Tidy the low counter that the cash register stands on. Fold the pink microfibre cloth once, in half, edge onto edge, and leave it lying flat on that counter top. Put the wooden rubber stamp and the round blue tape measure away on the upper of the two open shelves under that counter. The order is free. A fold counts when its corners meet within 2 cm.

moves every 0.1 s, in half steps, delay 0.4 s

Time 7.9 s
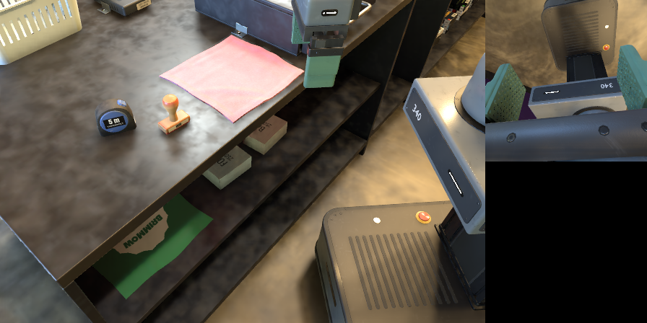C549 R523581365500600499494501600094e600498377

hold
R500506500
R500518500e500518500
R500534500e500536500
R500548500e498546500
R500552500e496544500
R500548500e498542500
R500542500e500542500
R500540500e500542500
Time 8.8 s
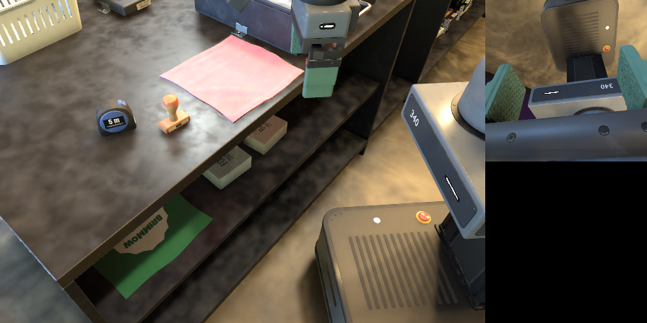C549 R523588365500600499494501600094e600504377

R500534500e504542500
R500518500e506530500
hold
hold
hold
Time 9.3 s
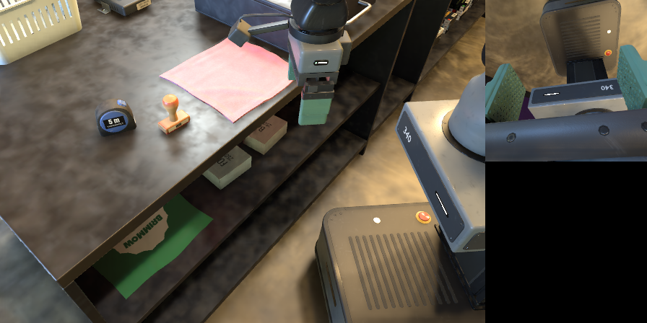C549 R523600365500600499494501600094e600515377

hold
R498500502502496500500
R494500504506488500500
R486498508512478498500
R478496510518468498500
R472496514524460498500
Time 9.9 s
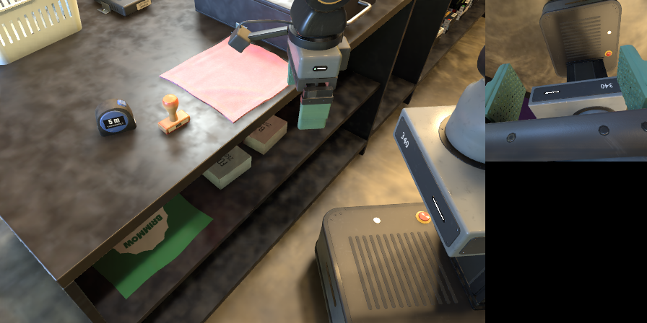C549 R523600365500600500494500600094e600516377

R468496516526454496500
R466494516528452494500
R466494516530450494500
R466494516530450496500
R464494516530452494497
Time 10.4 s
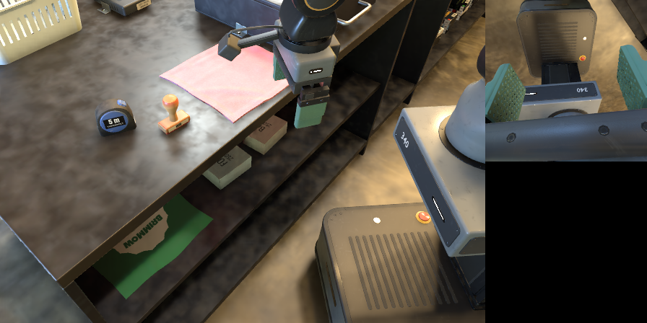C549 R518599367499599515468486594094e594518375

R462492516530452494500
R460492514530452494494
R460492514530454494500
R460494514532454492500
R460494514532452490500
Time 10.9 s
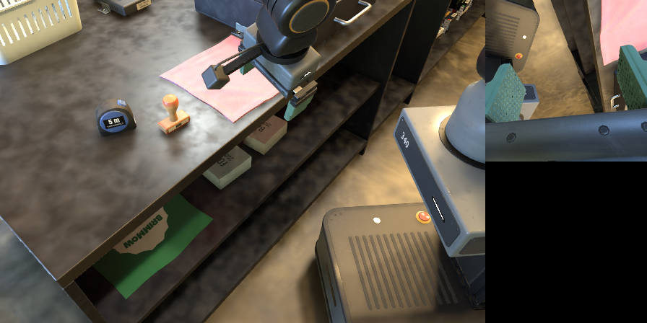C549 R508598372491591541427466560091e588520372

R460494514532454490495
R458496514532454492500
R456498514532454492496
R456500514532454490500
R454504516532454490497
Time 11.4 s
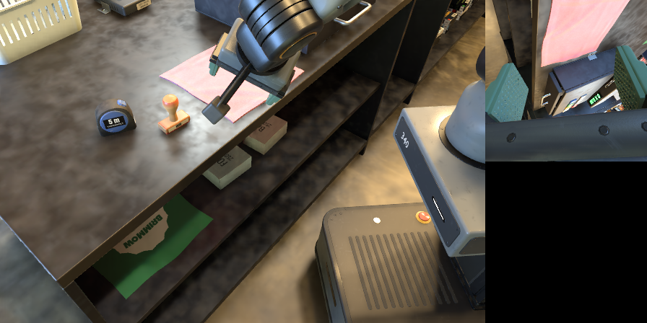C549 R498596375478579557409462517084e583522369

R454508516534456488500
R456512518534456488500
R456520520534456486500
R456528524534458486500
R456542528528468488500
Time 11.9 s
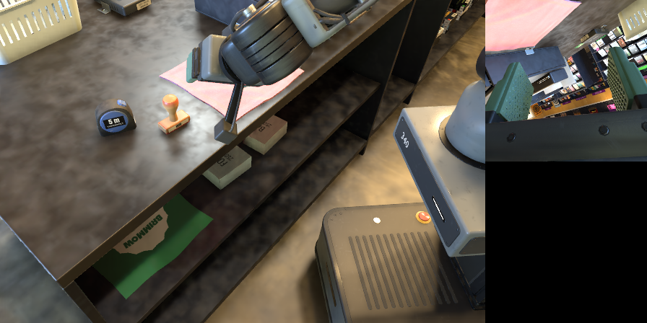C549 R486596379458564565409473468076e578524368

R460550528520476492500
R472542524510486496500
R486528516
R494514508500500500500
hold
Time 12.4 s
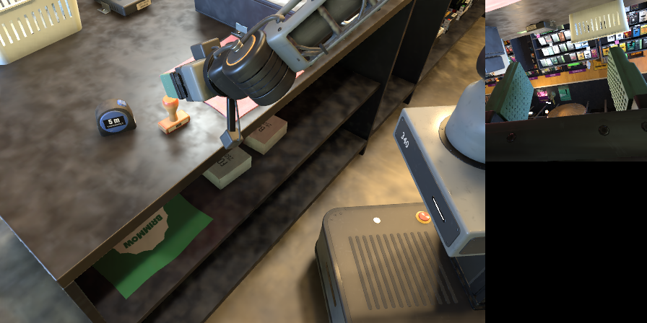C549 R474604385443551564425497434076e569529369

hold
hold
R496508506
R492520512
R482540520
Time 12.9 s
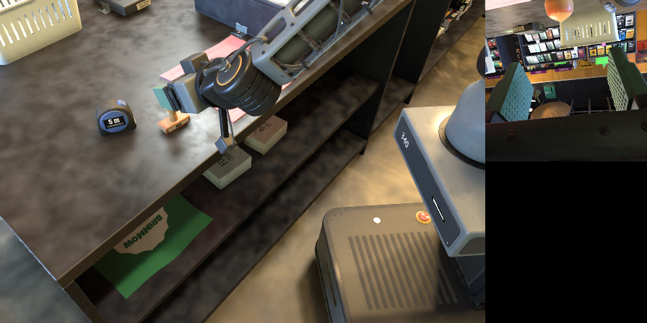C549 R471609388441550563427500431076e567531370

R476554526
R472556530
R474550530
R476542528
R476536526
R480528520
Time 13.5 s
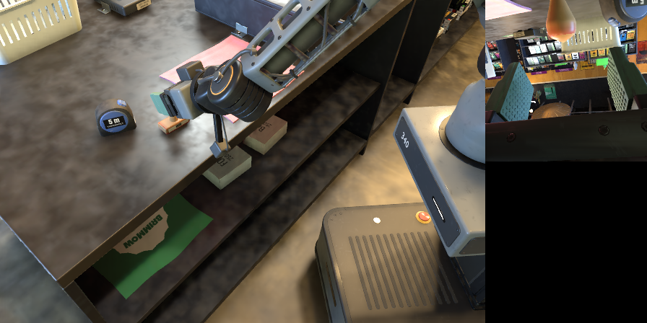C549 R467618393441550563427500431076e559538371

R486520516
R494510508
hold
R500500500
R500500500500500500460
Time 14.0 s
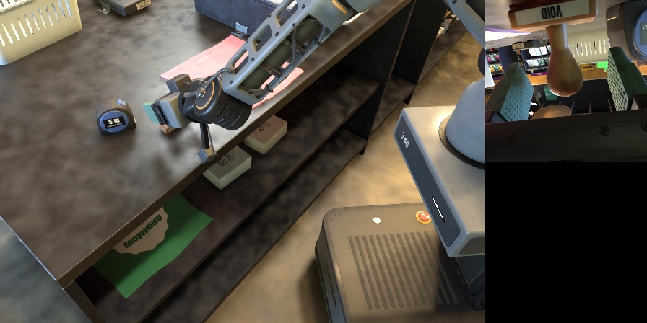C549 R461628400441550563427500431076e552545374

R500500500500500500460
R500500500500500500460
hold
R500500500500500500460
R500500500500500500460
R500500500500500500460
R500500500500500500460
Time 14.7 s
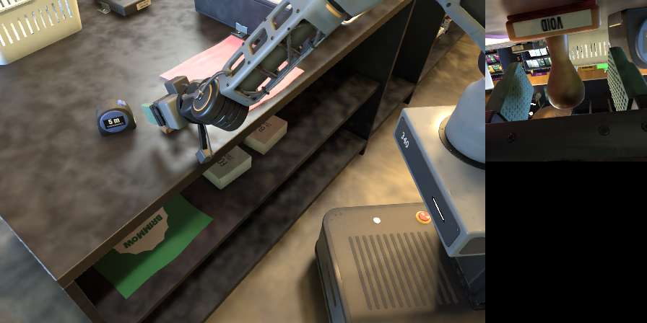C549 R460629400441550563427500431069e552545374

R500500500500500500463
hold
hold
hold
R500488500
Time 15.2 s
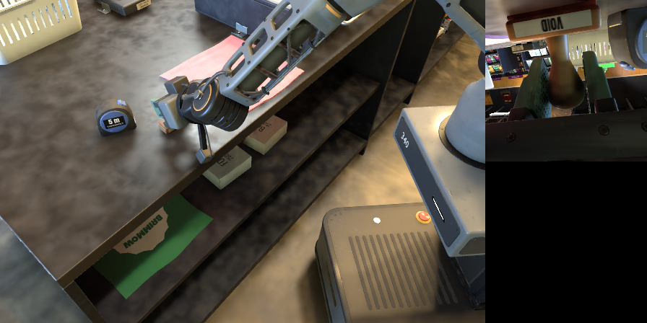C549 R460629400441550563427500431030e552545374

R500474500
R502452498
R508436494
R528428480498500498500
R552434464496498498500
R572462448496498496500
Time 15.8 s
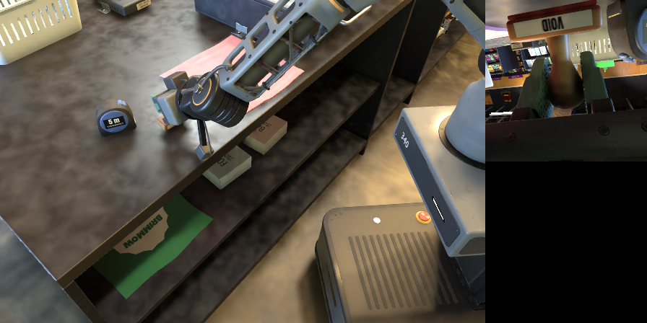C549 R460623400440550563427500431029e554542374

R584494442496498496500
R586524442496498496500
R586542446494498496500
R582558454
R576572464
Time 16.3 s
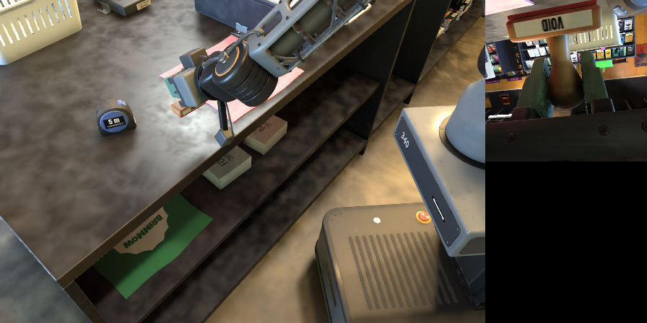C549 R475611390440553560429500430029e569530371

R566586476502502498500
R556594486504506498500
R544600496506508500500
R534602506508508502500
R526602516510506504500
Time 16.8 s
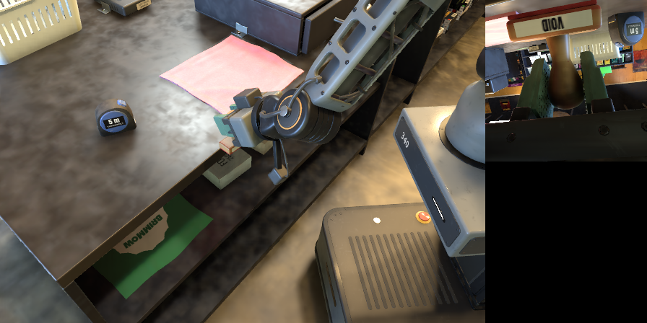C549 R495627379441555559429499430029e571529365

R518602526510506506500
R510602534510504508500
R502600538510504510500
R496596544508504508500
R490594550504504506500
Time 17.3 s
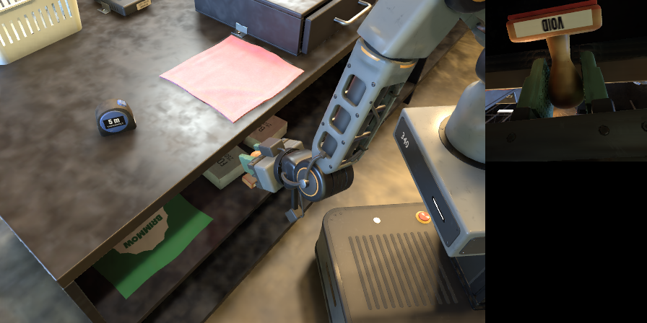C549 R504653381444548567424503435029e554548357

R482590556500502504500
R476586560498502504500
R470582564496502500500
R468580566494502498500
R466580568492500496500
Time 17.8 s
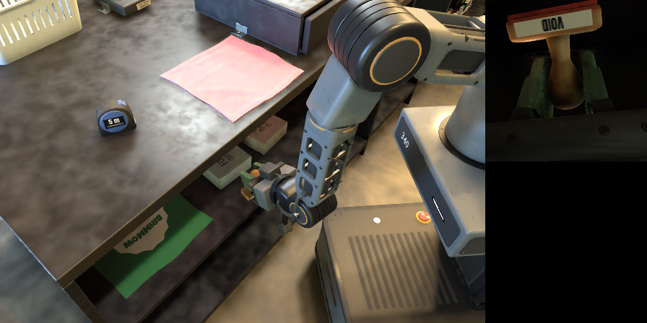C549 R502679394444541572422501438029e540574361

R464580566492500494500
R466578556490498492500
R472576544492498494500
R482566530494498496500
R490556518
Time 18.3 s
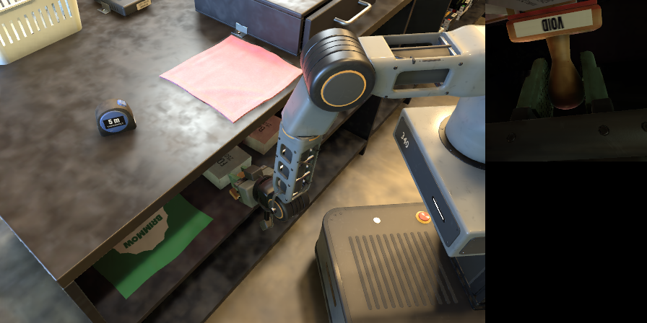C549 R494701411446545571421500439029e535595377

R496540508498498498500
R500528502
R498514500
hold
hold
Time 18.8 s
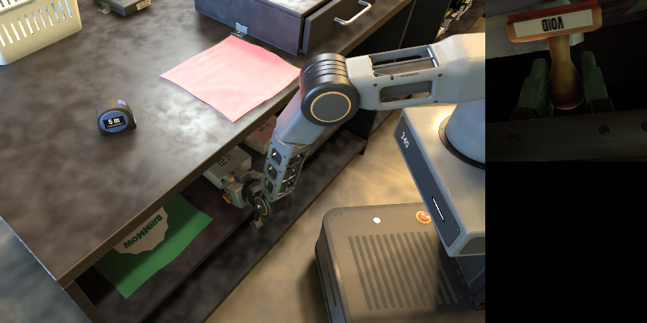C549 R490718419446550568421500438029e537610384

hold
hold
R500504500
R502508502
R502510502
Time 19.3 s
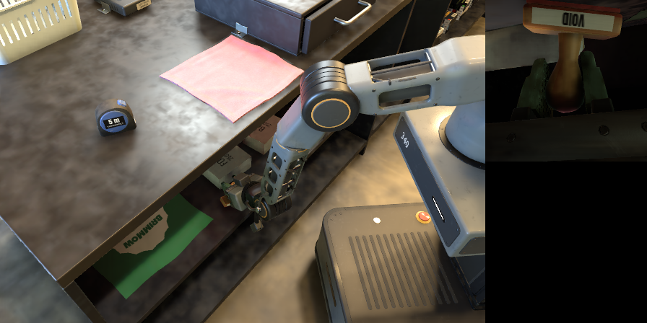C549 R490719419446550568422500438029e537612384

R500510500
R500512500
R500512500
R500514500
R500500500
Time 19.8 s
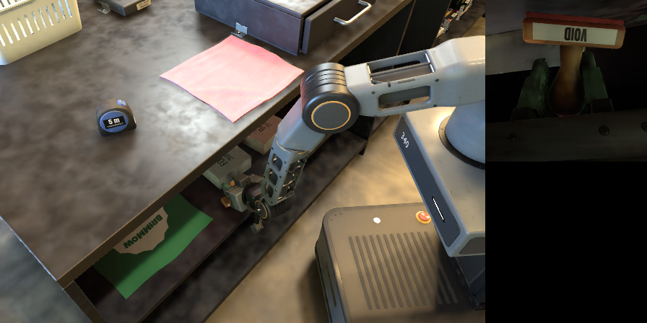C549 R490721419446550568422500438029e538614384

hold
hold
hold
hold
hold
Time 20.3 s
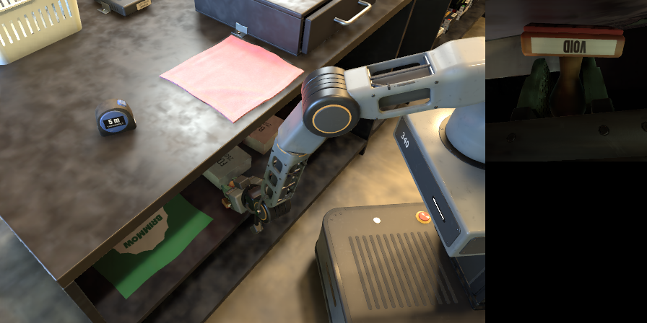C549 R490722419446550568422500438029e538615384

R500500500500500500534
hold
hold
hold
hold
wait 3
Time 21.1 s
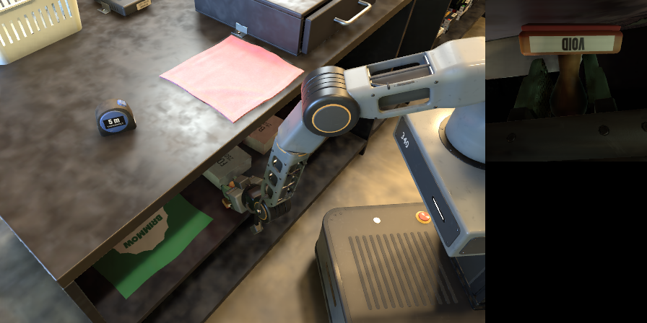C549 R490722419446550568422500438041e538615384

hold
R506498494
R512494484
R526486466
R540480450
R552470434498506502500
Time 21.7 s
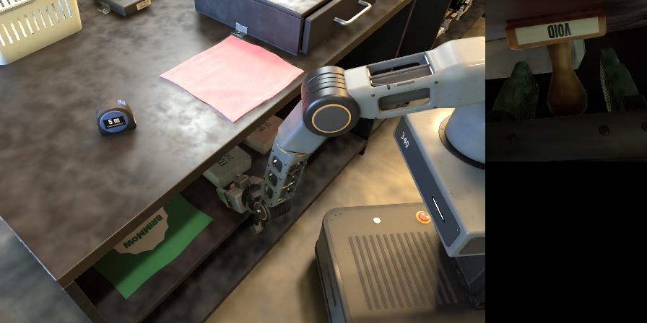C549 R490722419446550568422500438063e538615384

R556460422494514506500
R554450426488526510500
R546440440484542514500
R536436454480550518500
R528438462480552520500
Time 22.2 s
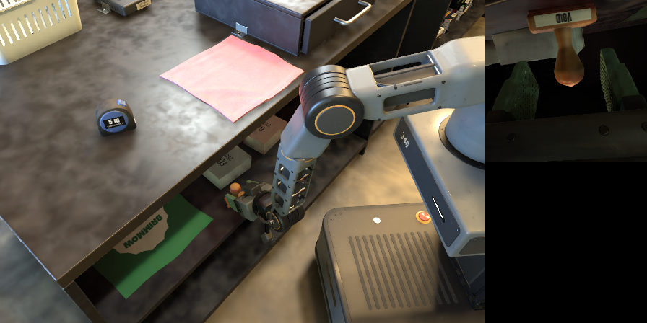C549 R501716404448551569419497441063e536606371

R524440468480554520500
R520440468480554520503
R518436470480554520500
R518436472480554520504
R514436476478554520500
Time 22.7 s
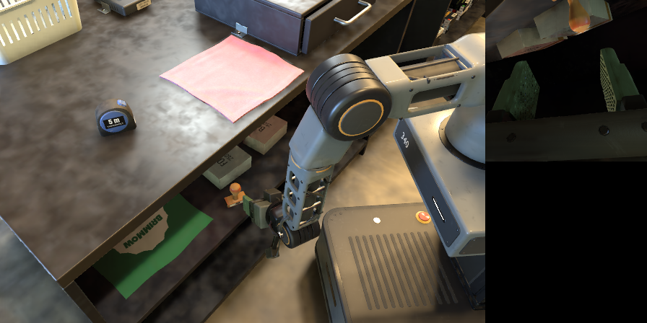C549 R510701393467556576406478476063e538588358

R512436478478552520505
R510434480480552518500
R508434480480554518500
R504436480478554518500
R502438482478554520500
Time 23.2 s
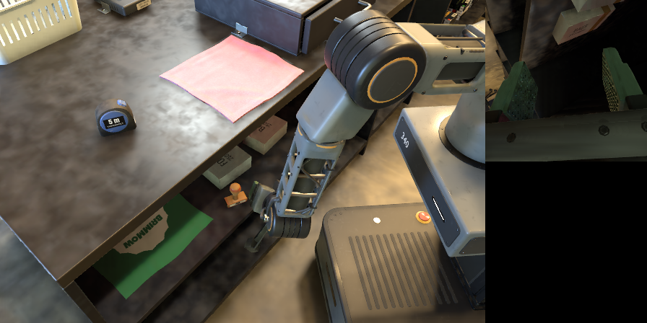C549 R514685385493567574412461527068e543568357

R498438484478552518500
R496440486478552518504
R494442488478554518500
R490444490478554518500
R488444492478552516500
